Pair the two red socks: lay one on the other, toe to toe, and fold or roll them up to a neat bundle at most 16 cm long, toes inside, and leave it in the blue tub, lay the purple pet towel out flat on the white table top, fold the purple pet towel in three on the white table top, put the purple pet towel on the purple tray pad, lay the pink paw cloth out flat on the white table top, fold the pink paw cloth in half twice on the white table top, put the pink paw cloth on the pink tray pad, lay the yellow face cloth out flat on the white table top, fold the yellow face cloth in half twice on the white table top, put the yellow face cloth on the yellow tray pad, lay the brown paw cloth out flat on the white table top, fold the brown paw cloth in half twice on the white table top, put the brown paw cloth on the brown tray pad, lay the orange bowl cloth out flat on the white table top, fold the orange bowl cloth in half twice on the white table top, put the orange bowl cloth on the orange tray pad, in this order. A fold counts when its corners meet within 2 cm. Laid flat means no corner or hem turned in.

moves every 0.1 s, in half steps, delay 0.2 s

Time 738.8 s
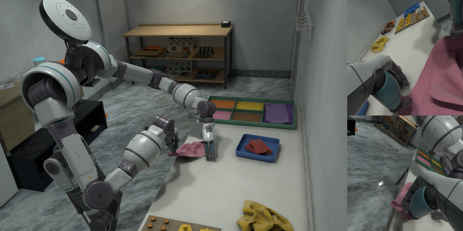C527 R481734612500600500535500594000t517560649i526566654m506563652e406718507 L531750622500600500490500599029t521467653i530417655m506417654e459676732

R500504502510498496500 L498486500500496500500t500503500i500498500m500499500
R500506502515496493500 L500474500500492500500t500502500i500499500
R500506502519494493500 L500466500500490500500t500499500i500501500
R500508500519496495500 L500470502500482500500
R500508500513498496500 L503480504500472500500
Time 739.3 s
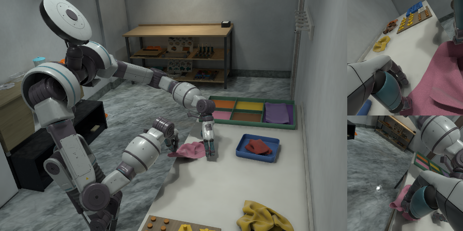C527 R482734613504599510532489594000t517560649i526566654m506563652e401719505 L531745622500600500485500599033t521469653i530415655m506417654e459674733

R500506502510498496500 L505488505498466500500
R501504504510498496500 L510488508498466498500e489490518
R500506502510498496500 L512490512500466498500
R500504502508498499500 L512490512500466500500
R500504502508498499500 L510494512500466500500
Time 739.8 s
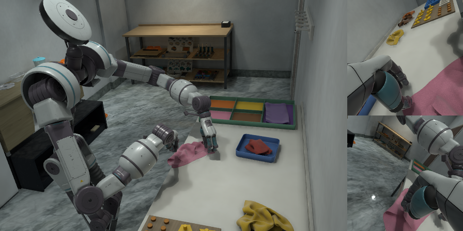C527 R482736614507598520530479593000t517560649i526566654m506563652e395720504 L533741624500600500457500590031t521468653i530417655m506417654e456671738

R500504500508498497500 L515494514500466500500
R500506500508498497500 L515494514502464500500
R502504500510500498500 L513494514502464498500
R502502500510498498500 L512496512500466498500
R500504500508498497500 L512498512500466500500
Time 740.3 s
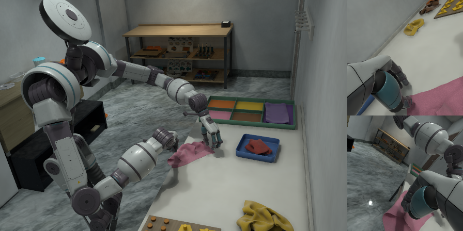C527 R482737614508596528528471592000t517560649i526566654m506563652e392721503 L536739628500600500431500572031t521468653i530417655m506417654e453673740

R500504500508498497500 L510498508502466500500
R500504500508498497500 L507500507502466500500
R500502500508498499500 L503500504502466498500
R502502502506498499500 L500500502500466498500e498516488
R500504502506498499500 L498502500500466500500
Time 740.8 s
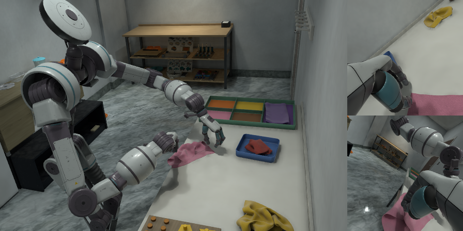C527 R482737614510593535526464590000t517560649i526566654m506563652e389722503 L538739630500600500412500547031t521468653i530417655m506417654e451677738

R500504502 L498502500502466500500
R500504502502498500500 L492506499502466502500
L489506498502466502500
R500502502502498500500 L490506500502466500500
R500504502502498500500 L488508500502466500500
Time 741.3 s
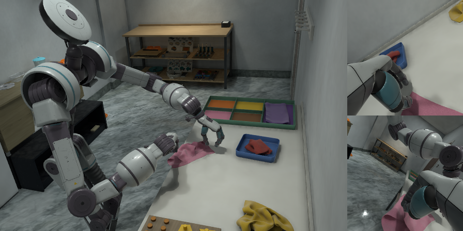C527 R483738615510592537524461589000t517560649i526566654m506563652e388722503 L537739630499600499402499517031t521467653i530417655m506417654e450683734

R500504502502498500500 L486510498502466502500
R500502502502498500500 L486510498502466502500e504524475
R502502500502498500500e503496495 L483514497502466502500
R502502500502498500500 L480514500502466502500
R502500500502498500500 L479514498502468502500
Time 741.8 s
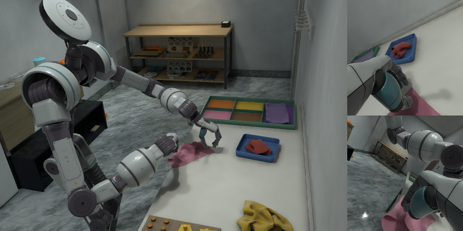C527 R483739616509591539522460589000t517560649i526566654m506563652e389722503 L534742630499600499401499486031t521467653i530417655m506417654e450690728

R498502502502498500500 L479516498502470502500
L483512495502476500500
R500500502502498500500 L487510496502480500500
L491508497500488502500
hold
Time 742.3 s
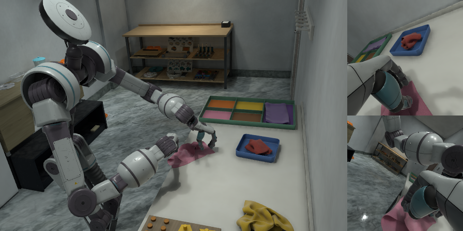C527 R483739616509591541520458588000t517560649i526566654m506563652e389722503 L529745630499600499408499462031t521467653i530417655m506417654e449696722

hold
hold
L502504500
L506506499
L510512498
L510514498
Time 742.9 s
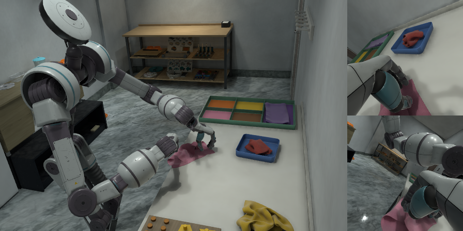C527 R483739616509591541520458588000t517560649i526566654m506563652e389722503 L529746630498600499409498460031t521467653i530417655m506417654e449697721

L508518499
L504516499
L502514500
L500510500
L500508500e502496502
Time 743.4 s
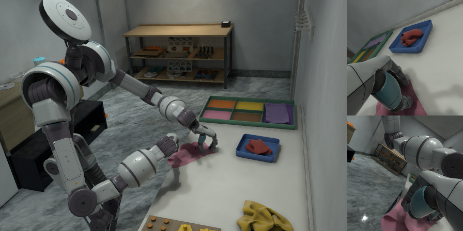C527 R483739616509591541520458588000t517560649i526566654m506563652e389722503 L531749629498600499408498460031t521467653i530417655m506417654e449698719

Li500499500
hold
hold
Lt500498499
Lt500493499i500503500m500501500
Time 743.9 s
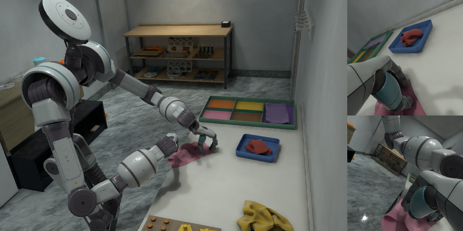C527 R483739616509591541520458588000t517560649i526566654m506563652e389722503 L531750629499600499408499460030t521468653i530417654m506417654e449698720

Lt501489498i500506499m500503500
Lt501486497i500509498m500504499
Lt502482494i500512496m500507498
Lt501488497i500509498
Lt501490497i500507498m500504499
Lt500495499m500503500
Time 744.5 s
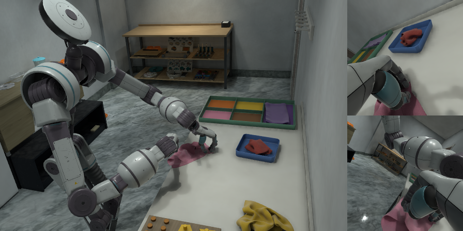C527 R483739616509591541520458588000t517560649i526566654m506563652e389722503 L531750629498600499408498460004t523450649i530428652m506423652e449698720

Lt501492497i500507498m500504499
Lt501494498i500506499m500503500
Lt501491497i500508498m500503500
Lm500502500
Lt501490496i499508497m500504499
Lt501492498i499507498
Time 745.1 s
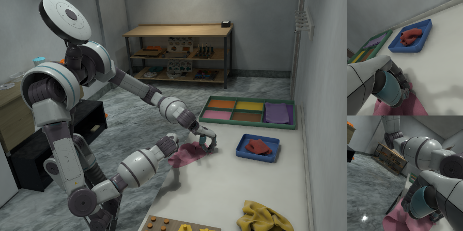C527 R483739616509591541520458588000t517560649i526566654m506563652e389722503 L531750629498600499408498460000t522444648i530432652m506429652e449698720

Lt502487495i499511496m500504499
Lt503486495i500512496m500504499
Lt503485493i500513495m500504499
Lt503485493i500514495
Lt503484493m501503499
Li499514494
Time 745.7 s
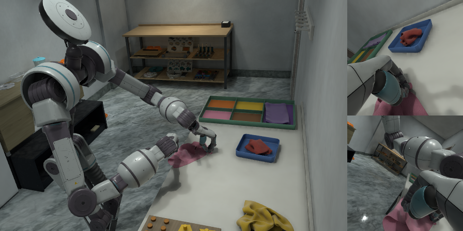C527 R483739616509591541520458588000t517560649i526566654m506563652e389722503 L531750629498600499408498460000t522442648i530433652m506434651e449698720

Lt503483493i499515494m500503499
hold
hold
Lt504483492i500516493m500503499
Lt504482492
hold
Lm501503499
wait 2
L500502500m500503499
R500496500 L500494500
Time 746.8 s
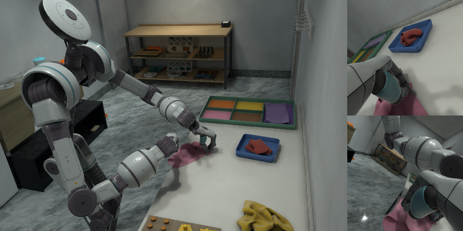C527 R483739616509591541520458588000t517560649i526566654m506563652e389722503 L531750629498600499408498460000t521441649i530433653m507436651e449698720

R500490500 L500482500
R502482500 L500466500i499517493
R500476500500502498500 L500456500500502500500
R501470504497504494500 L502450500500508500500
R503464508496506490500 L504448499502516500500t500508504i500498501m500497503
R510458512496506489500 L510446496502518500500t500507504i500501501m500499503e519470517
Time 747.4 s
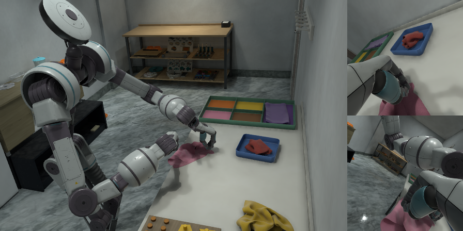C527 R483735616510591541520458588000t517560649i526566654m506563652e390721503 L531743629498600499408498461000t521441649i530433653m506436651e451695721

R513456516496508489500 L515446495500518500500
R518452519496508489500 L519446493498520500500i500504500
R520448523496506489500 L521446492498520500500t501493498i500505498m500502499
R523448524496506487500 L521446492500520500500t503481493i499512495m500506497
R523448524494508487500 L521448492500520500500t504470486i499518491m500510495
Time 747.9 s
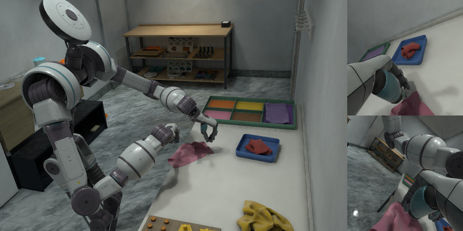C527 R487723620522591536522459589000t517560649i526566654m506563652e395722506 L535728628499600500403499477000t521448653i530433655m506435654e455688724

R520450523494508489500e534498522 L521448492500518500500t504471486i499519491e519470507
R518448521496506489500 L521446492500518500500
R517452517496506490500 L519446493498516500500t505473488i499518492
R515454518496506490500 L515448491498514500500
R513452516497504492500 L515446493500512498500
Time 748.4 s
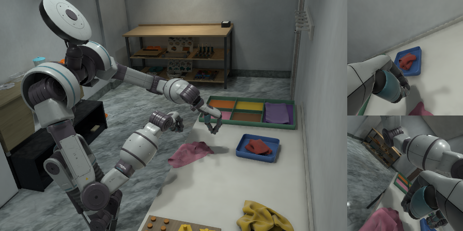C527 R493709625533589531523461589000t517560649i526566654m506563652e403721513 L540714626499600501400499494000t520444652i530435654m505438653e461681725

R511454516499504492500e533490516 L515448493500510500500t505476489i499517493m501507497
R513456514499504492500 L515448493500510500500t504478490i498516493m501506497
R513454514497504492500 L515446491500512500500t504480491i498515494e520472499
R513454514497504494500 L515444491500512500500t503482492i498514494
R513454514497504494500 L515446493498510500500t504481492
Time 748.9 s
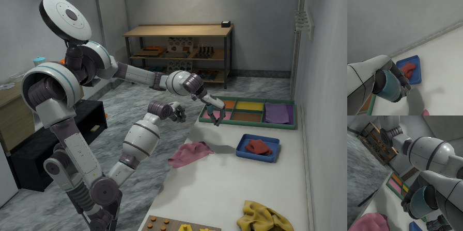C527 R497697629541587527524461589000t517560649i526566654m506563652e412719518 L544700624499600500400499505000t520444652i530434654m505438653e465675724

R513456514497504492500 L513448494498510500500m501505498
R512454512497504492500 L513446494500510500500
R510456512499504494500e531484517 L513448492500510500500
R510460510499504494500 L513454492500510500500t503482492i498514494
R507470507499502494500 L511464494500508500500
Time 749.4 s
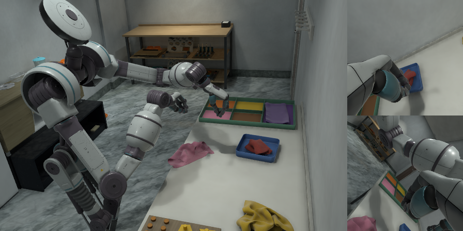C527 R500685633547585523525462589000t517560649i526566654m506563652e421716524 L548686622499600500401499514000t521444652i531434654m506438654e470669722

R505478505499502496500 L508474497
R503486504 L504484497500502500500t504481492
L502494500t504480492i499515494m501506497
hold
hold
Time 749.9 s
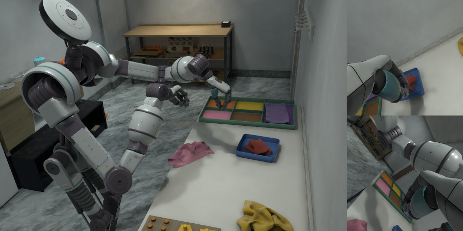C527 R502679634550584521526462589000t517560649i526566654m506563652e425715526 L550679621499600500402499519000t520444652i530434654m506438654e473666720

Lt504483492i500514494m500505497
Lt503483493i500513494
hold
Lt505476489i500517492m501507496
Lt505475488i500519492
Lt505474488
R500500498t507517493i503481492m500496498 Lt504476489i497517492
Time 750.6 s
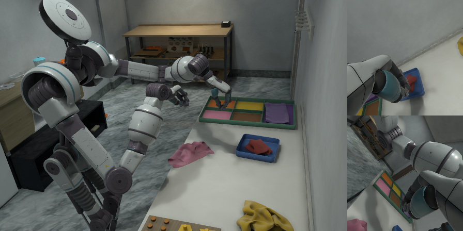C527 R502679634550584521525462589000t517560649i526566654m506563652e424715526 L550679621499600500402499519000t521444652i532435654m506438653e473666721

R497500484499498506500i503482492 L500504502500498500500t503479491i496514494m500506497
R492500467500498512500t506515493m500497498 L500506502500496500500
R491500449503498518500t506516493i499482492m500496498e484510493 L501512504500494500500t503486494i499511495m500503498
R489500435504496522500t506517492i499482492e477516496 L499518504500492500500t502498499i499505498m500499500
R486504429504496526500t505511495i500487494m500498499 L497526507500492500500t501510501i499496500m501492501
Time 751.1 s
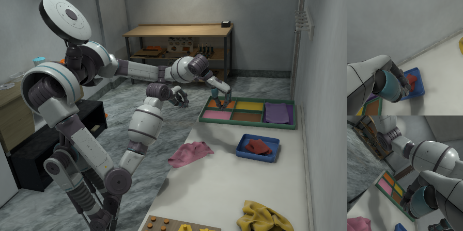C527 R500679628543587522527464589000t518560649i529564654m506563652e423715524 L550680622500600500401500517000t520443651i532435654m505438653e472667721

R487504425503496528500t504498501i502495498m500502501 L497526509500492498500t501507501i498499500m500496501
R489508425503496530500t503486503i501505500m500508502 L497534509500490500500t501509501i499496500m500494501
R492506428505496530500t503488504i500504501m500506503 L497536507500490500500t501505501e491510506
R493508434503498526500t502487504i500506501m500507502 L497540507500488500500t500507501i500494501m500494501
R493510438502498522500 L495542507500484500500t500503500i500497500m500497500
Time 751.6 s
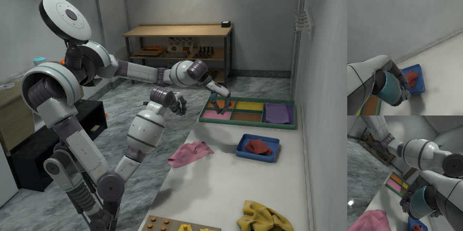C527 R496680611523593527531466589000t519555650i530567654m505567653e419715517 L549687623500600500400500509000t521452653i530432654m505432654e470670722

R492510441500500512500t500496501i500503500 L491546508500480500500t500505500i500495500m500495500
R490512441497504507500t500499500i500500499 L489552506500478500500t500501500i500499500m500499500
R490514443t500498500i500501500m500501500 L485558507502476500500t500504500i500496500m500496500
R491514447496504503500t500499500 L481564509502474500500t500502500i500498500m500498500
R493516448496504501500t500498500i500502500m500502500 L479570510500474500500t500505500i500495500m500495500e481530497
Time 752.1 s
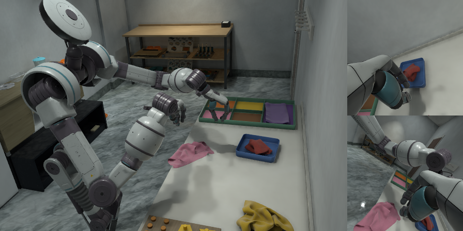C527 R493683595511595528536470588006t521545654i530571654m505571655e414713508 L547699625500600499400500493011t521458653i530426655m505426655e467675722

R495514450496504501500i500501500m500501500 L477574510500476500500t500502500i500498500m500499500
R496516454498504502500i500501500m500501500 L473578511502476500500t501504500i500496500m500496500
R496518456498504502500 L471582511502476500500t501502500i500499500m500498500
R499520460498504500500t501499500i500501500m500501500 L471580509502476500500t500505500i500495500m500495500
R500518464496504501500 L473576509500478500500t500502500i500498500m500498500e477532494
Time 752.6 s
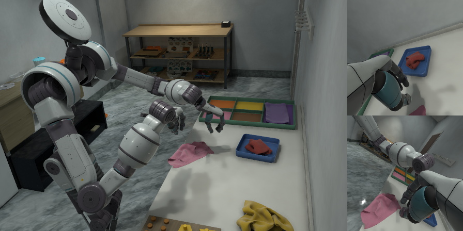C527 R491688581511596525540472588010t521543654i530573655m505573655e404713498 L540720628500600500405500468022t521463653i530421654m505421654e460686720

R499516474 L477564508500482500500t500505500i500495500m501496500
R501512482498502500500 L483548505502488500500t500507500i500494500m501494500
R500508490 L490528502502494500500t500510500i500491500m500491500
Lt500508500i500492500m500492500
hold
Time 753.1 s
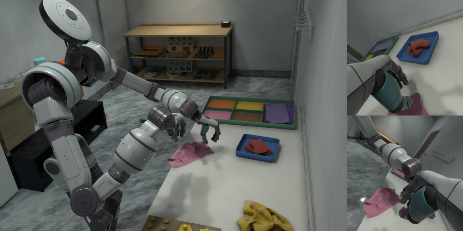C527 R492691574511597523542474587012t522542654i530574655m505574655e400713494 L535735630500600500411500455038t521471653i530413654m506413654e455693719

hold
Lm500499500
R500500502
R499498506502498500500e499498496
R494498513506494499500
R491498520510492498500e493500495
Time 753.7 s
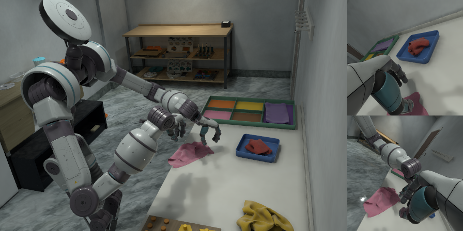C527 R491691575511596524541474587012t522542654i530574655m505574655e400713494 L535735630500600500411500455048t521476653i530408654m506408655e455693719

R488498526513490496500e491500494
R485494533515486495500e490500492
R482492538519484495500e489500494
R481488542524484496500e486500492
R477486545526484496500e483500493
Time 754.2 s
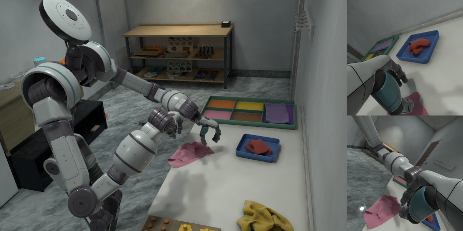C527 R488690583512592536531462587012t522542654i530574655m505574655e398713493 L535735630500600500411500455048t521476653i530408654m506408655e455693719

R474484547530484495500e482502491
R474480547534486496500e480502489
R474478547538488497500e476502490 L498502500
R477470543540490497500e476500490
R481470540543494501500e474500488
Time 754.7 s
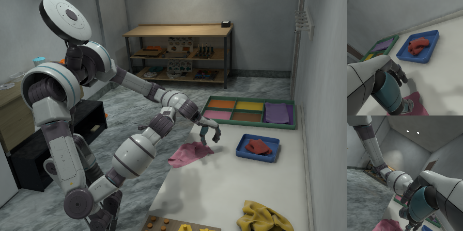C527 R481684596509579561518438577012t522542654i530574655m505574655e393712490 L535735630500600500411500455048t521476653i530408654m506408655e455693719

R486470535545500504500e474502488
R493470528546504506500e471500487
R499474518544508509500e469500487
R510478510543514513500e470500489
R521488504540520517500e470500489
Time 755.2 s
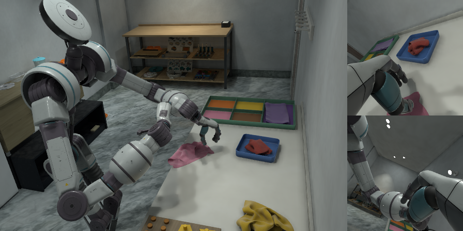C527 R478675605507550586521415548012t522542654i530574655m505574655e387711486 L535735630500600500411500455048t521476653i530408654m506408655e455693719

R533496502536528518500e472500491
R545502502529534517500e479500494
R551510503521538515500e487502498
R555522503513540514500e492502501
R553540501505542519500e492504501
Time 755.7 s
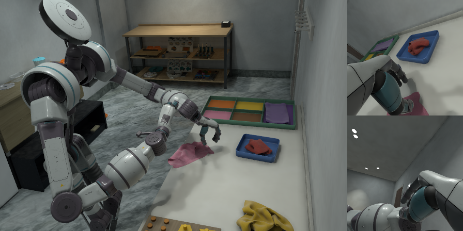C527 R488672606524527593541410515012t522542654i530574655m505574655e382711483 L535735630500600500411500455048t521476653i530408654m506408655e455693719

R549558500496540525500
R538580499487536529500e494502501
R528586499481532528500
R522580496475528529500e506496497
R523558490470524524500e521488492
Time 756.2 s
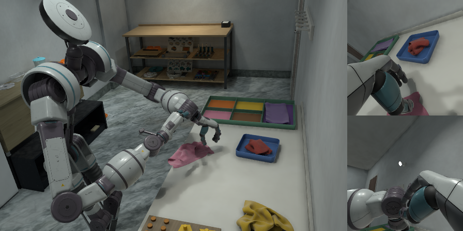C527 R501689606546539580563422502012t522542654i530574655m505574655e381711483 L535735630500600500411500455048t521476653i530408654m506408655e455693719

R522542484465520520500e530482489
R513536483463514519500e533480490
R503538485461510521500e533482490
R493540485461504521500e533480490
R483538485461500521500e531480491
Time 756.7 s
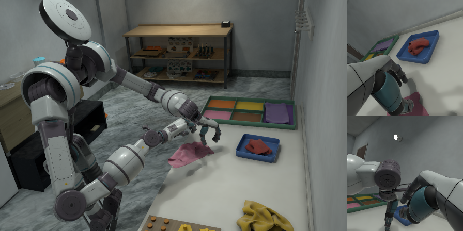C527 R505704601547569556577438512012t522542654i530574655m505574655e387707481 L535735630500600500411500455048t521476653i530408654m506408655e455693719

R477536484463498521500e529482491
R473534486465494520500e527482491
R469532485467492520500e525482492
R467526485469490518500e525484494
R467526485471488517500e523486494
